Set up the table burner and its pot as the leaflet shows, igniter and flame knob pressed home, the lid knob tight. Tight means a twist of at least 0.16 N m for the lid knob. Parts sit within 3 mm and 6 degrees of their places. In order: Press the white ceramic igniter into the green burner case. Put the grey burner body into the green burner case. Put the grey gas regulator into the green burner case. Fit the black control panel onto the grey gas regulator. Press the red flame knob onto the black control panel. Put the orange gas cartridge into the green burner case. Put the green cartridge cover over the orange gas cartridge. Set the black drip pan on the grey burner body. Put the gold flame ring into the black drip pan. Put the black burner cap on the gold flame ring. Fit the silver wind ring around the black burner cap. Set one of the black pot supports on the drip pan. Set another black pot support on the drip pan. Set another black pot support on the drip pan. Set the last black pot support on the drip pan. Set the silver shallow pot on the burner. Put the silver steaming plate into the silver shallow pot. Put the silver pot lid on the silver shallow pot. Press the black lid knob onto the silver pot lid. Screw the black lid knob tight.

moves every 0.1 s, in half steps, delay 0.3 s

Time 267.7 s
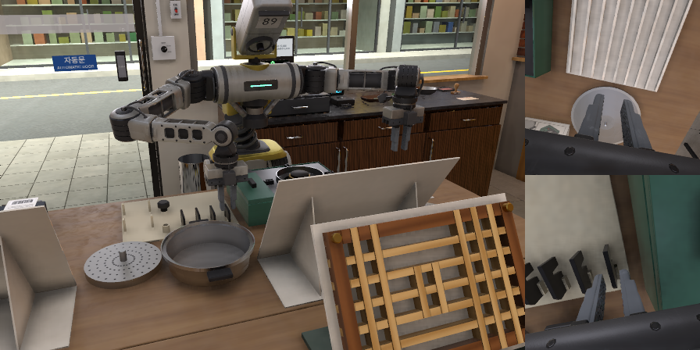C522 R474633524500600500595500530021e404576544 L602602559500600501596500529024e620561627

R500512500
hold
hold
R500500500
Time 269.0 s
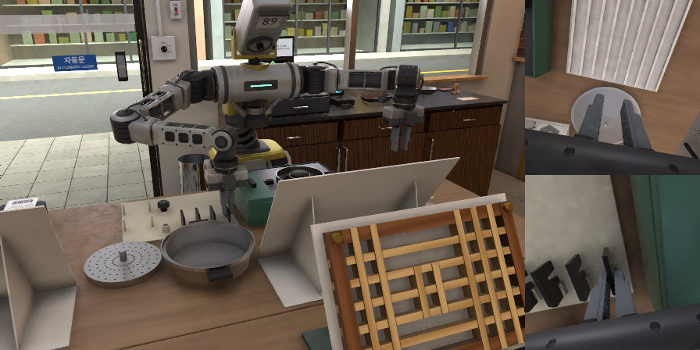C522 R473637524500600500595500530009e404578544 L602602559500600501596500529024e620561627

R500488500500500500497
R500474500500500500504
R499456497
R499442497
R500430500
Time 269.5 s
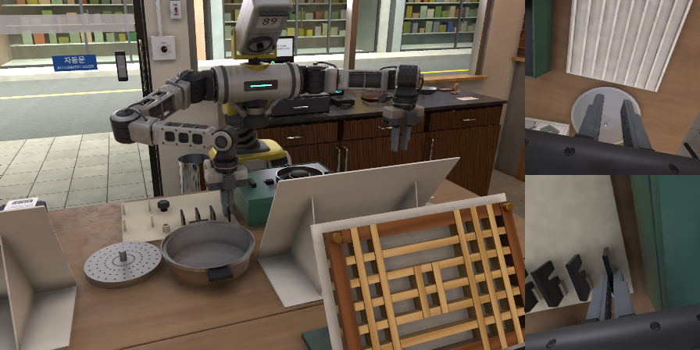C522 R473637524500600500595500530006e404577544 L602602558500600501596500529024e620561627

R499424502
R500424500
R504430499
R520444502
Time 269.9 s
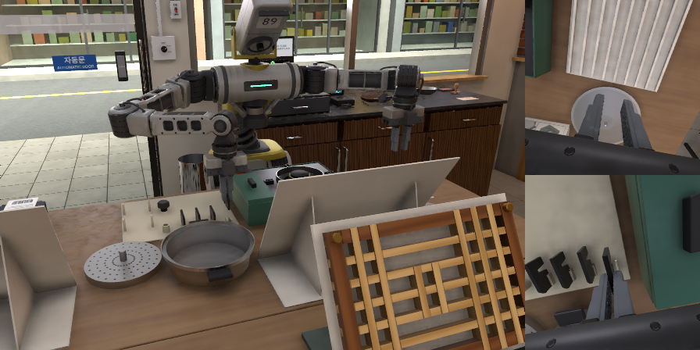C522 R473624524500600500595500530006e404573543 L602602558500600501596500529024e620561627

R537460508e531478481
R555476513
R567488515
R572498517
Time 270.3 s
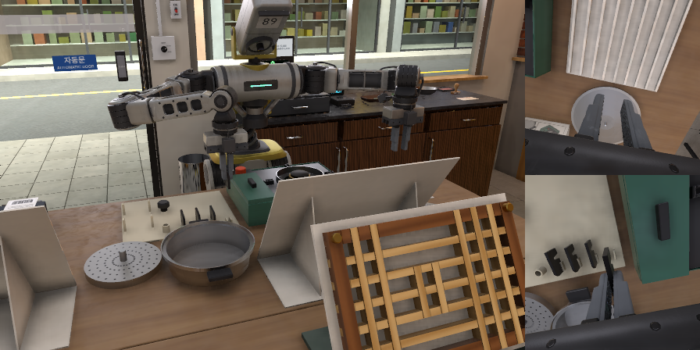C522 R474610524500600500595500530006e406567541 L602602559500600501596500529024e620561627

R576502518
R576504518
R577504516
R574502517
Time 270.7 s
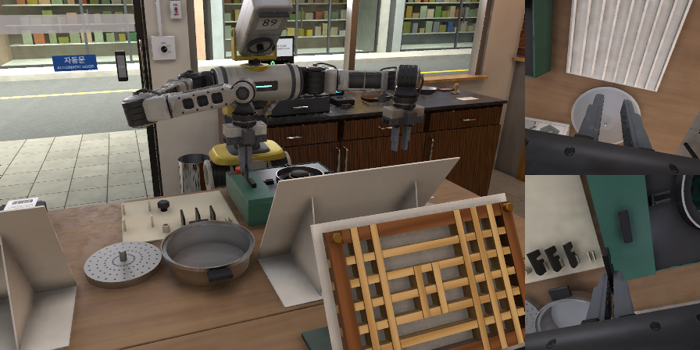C522 R489606528500600500595500530006e419565536 L602602558500600501596500529024e620562627

R572498519
R574498519
R577500521
R576500520
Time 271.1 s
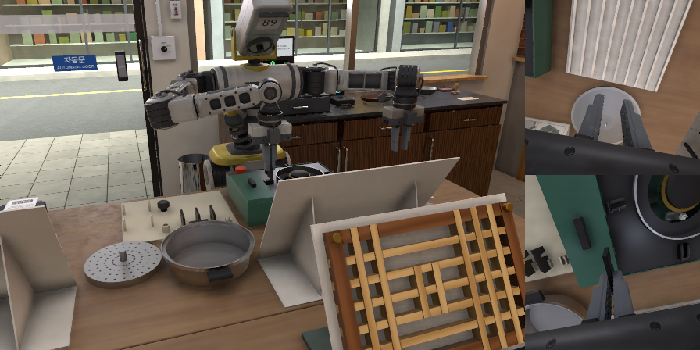C522 R505607531500600500595500530006e435565533 L602602558500600501596500529024e620562627

R571500521
R568506518
R560514515
R539526510499498497500
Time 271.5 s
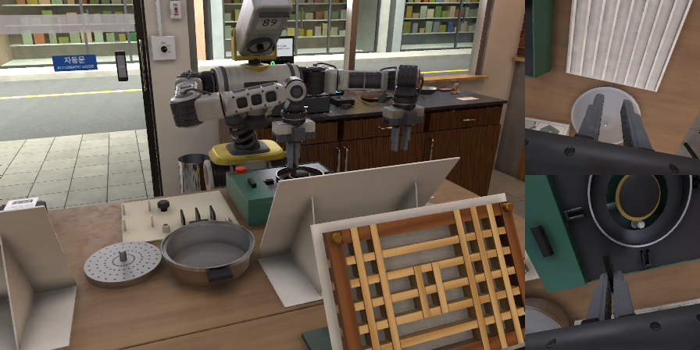C522 R522607536500600500595500530006e451564533 L602602558500600501596500529024e620562627

R515532505
R502528501
R500520500
R498510499
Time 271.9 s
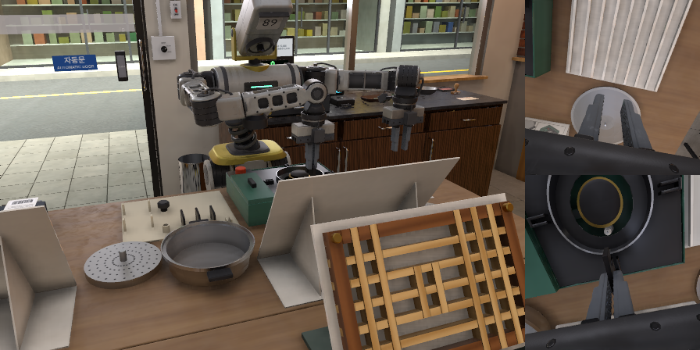C522 R534610539500600500595500530006e463565536 L602602559500600501596500529024e620562627

R498504499
hold
hold
hold
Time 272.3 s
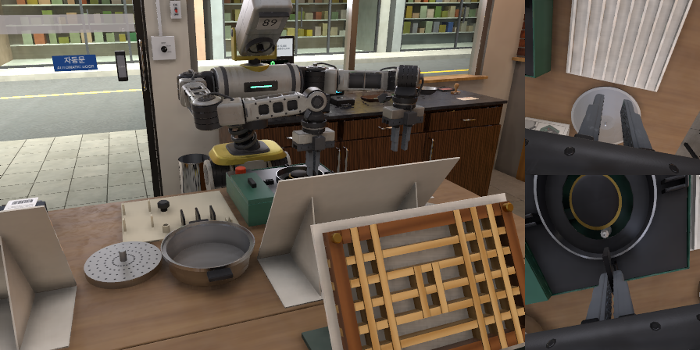C522 R534614539501600500595500531006e462567536 L602602558500600501596500529024e620562627

R499500502
R501502503
R502506501
R502506501501502503500
R500506500
